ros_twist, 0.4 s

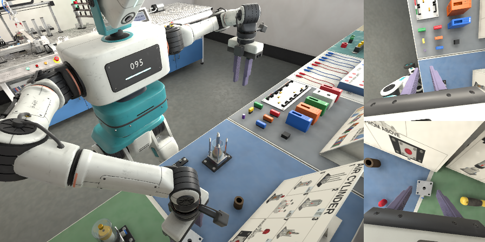R 516 -170 59, -1 0 -100, 14 -99 0, 82. L 302 387 234, 0 0 -100, 100 -8 0, 37. Base. Camera 696 -318 684, -57 51 -65, 71 70 -7

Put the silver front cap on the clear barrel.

right_twist: {linear: {x: 0.001, y: 0.001, z: -0.028}, angular: {x: 0.00, y: 0.00, z: 0.00}}
right_gripper: {position: 0.082}
left_twist: {linear: {x: 0.000, y: 0.000, z: 0.000}, angular: {x: 0.00, y: 0.00, z: 0.00}}
left_gripper: {position: 0.037}
cmd_vel: {linear: {x: 0.000, y: 0.000}, angular: {z: 0.000}}
